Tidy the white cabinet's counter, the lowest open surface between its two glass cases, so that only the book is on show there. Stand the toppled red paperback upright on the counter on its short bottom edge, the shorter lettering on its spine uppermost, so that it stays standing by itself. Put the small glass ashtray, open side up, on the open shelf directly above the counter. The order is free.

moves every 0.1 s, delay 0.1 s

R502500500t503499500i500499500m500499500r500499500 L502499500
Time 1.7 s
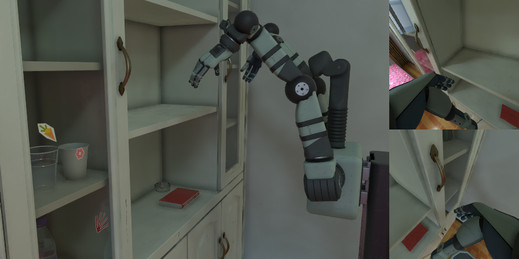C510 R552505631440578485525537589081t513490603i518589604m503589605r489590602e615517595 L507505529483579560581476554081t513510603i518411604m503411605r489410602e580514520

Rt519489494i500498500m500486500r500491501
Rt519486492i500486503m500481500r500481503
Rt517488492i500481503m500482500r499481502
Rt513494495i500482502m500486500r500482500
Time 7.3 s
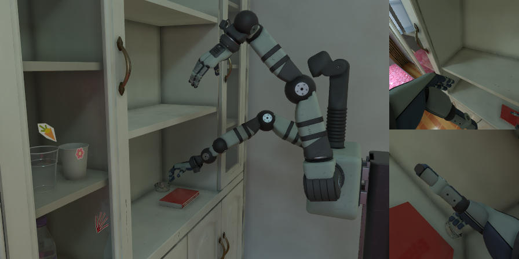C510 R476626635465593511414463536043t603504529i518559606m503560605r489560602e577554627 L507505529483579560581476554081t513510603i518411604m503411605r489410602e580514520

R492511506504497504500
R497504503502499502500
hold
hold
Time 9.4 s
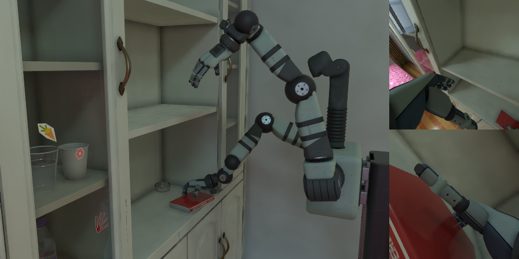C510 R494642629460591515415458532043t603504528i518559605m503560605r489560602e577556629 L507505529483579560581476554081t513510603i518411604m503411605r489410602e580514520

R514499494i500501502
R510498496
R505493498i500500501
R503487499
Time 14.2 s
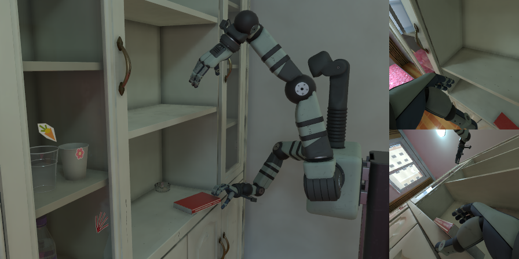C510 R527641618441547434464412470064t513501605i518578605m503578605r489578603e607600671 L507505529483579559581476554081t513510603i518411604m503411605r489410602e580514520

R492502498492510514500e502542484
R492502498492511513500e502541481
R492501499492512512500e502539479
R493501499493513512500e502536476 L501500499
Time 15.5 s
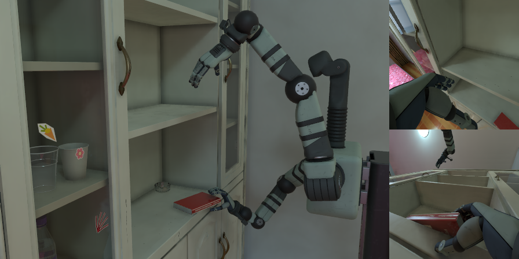C510 R519642618410500457500400500064t513501605i518578605m503578605r489578603e609634653 L507505529483579560581476554081t513510603i518411604m503411605r489410602e580514520

R500499499
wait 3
Rt500502500i500496500m500497500r500498500
Rt500504500i500495500m500495500r500496500
Ri500495500m500495500
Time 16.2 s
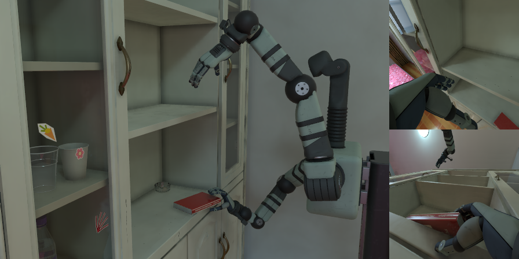C510 R519642618410500457500400500061t513502605i518575605m503576605r489577602e609634653 L507505529483579560581476554081t513510603i518411604m503411605r489410602e580514520

Rt500504500i500495500m500495500r500496500
Rt500504500i500495500m500495500r500496500
Rt500504500i500495500m500495500r500495500
Rt500504500i500495500m500495500r500495500
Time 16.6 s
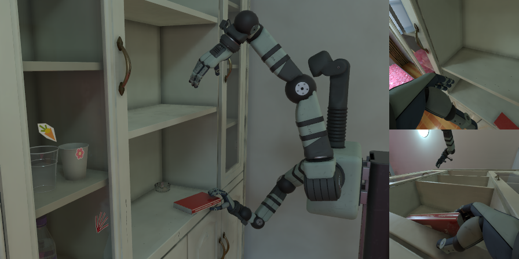C510 R519642618410500457500400500050t513507605i518569605m503570605r489571602e609634653 L507505529483579560581476554081t513510603i518411604m503411605r489410602e580514520

Rt500504500i500495500m500495500r500495500
Rt500504500i500495500m500495500r500495500
Rt500504500i500495500m500495500r500495500
Rt500504500i500495500m500495500r500494500
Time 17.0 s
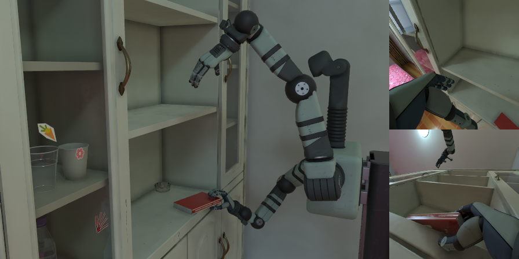C510 R519642618410500457500400500039t513512605i518563605m503564605r489565603e609634653 L507505529483579560581476554081t513510603i518411604m503411605r489410602e580514520

Rt500504500i500495500m500495500r500494500
Rt500505500i500495500m500495500r500494500
Rt500505500i500499500m500494500r500494500
Rt500505500i500501500m500500499r500499499
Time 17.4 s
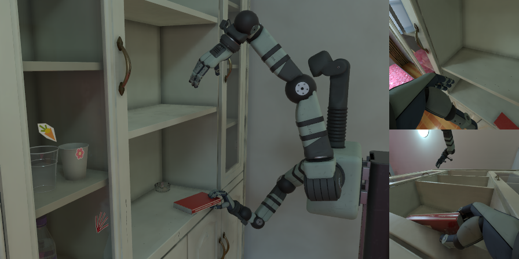C510 R519642618410500457500400500029t513517605i518558606m503559606r489559603e609634653 L507505529483579560581476554081t513510603i518411604m503411605r489410602e580514520

Rt500505500i500501500r500500499
Rt500506500
Rt500506500
Rt500505500
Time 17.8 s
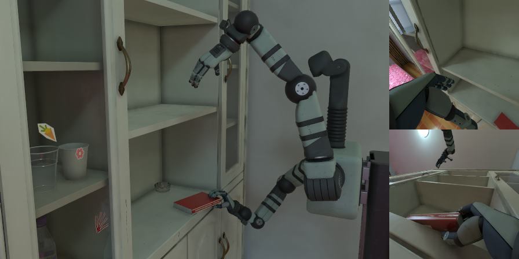C510 R519642618410500457500400500024t513523605i518560606m503560605r489559602e609634653 L507505529483579560581476554081t513510603i518411604m503411605r489410602e580514520

Rt500505500m500500501
Rt500505500
Rt500502500i500498500r501500500
Rt501510496i500492498m500497498r500498500
Rt502520491i500486496m500494497r500497499
Rt503527487i499483495m500492497r500495499
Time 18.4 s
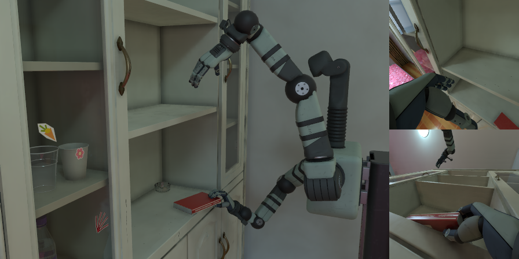C510 R519642618410500457500400500018t513528604i518558605m503559605r489559602e609634653 L507505529483579560581476554081t513510603i518411604m503411605r489410602e580514520

Rt503525488
hold
Rr500495499
Ri500484495
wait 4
R502499500
hold
hold
hold
R501497500
R501493499e504499505
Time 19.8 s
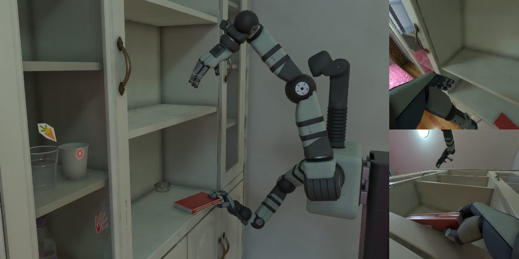C510 R519642618410500457500400500016t513529604i518558605m503558605r489559602e609634653 L507505529483579560581476554081t513510603i518411604m503411605r489410602e580514520

R500486497501499500500
R498480495503498499500
R493473491507497496500
R488470488510496494500t501524489r501495499
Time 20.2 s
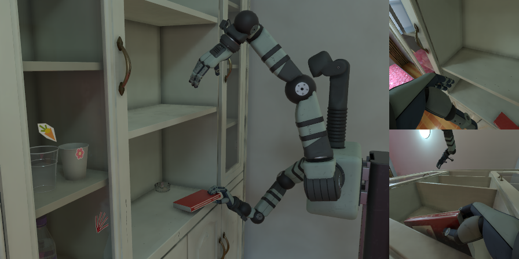C510 R518636617411503455498400497016t515529604i518558605m503558605r489557602e609630657 L507505529483579559581476554081t513510603i518411604m503411605r489410602e580514520

R484469486512495493500
R481471484514494492500
R480472484516495491500
R480475485517496490500t499524489i499482494
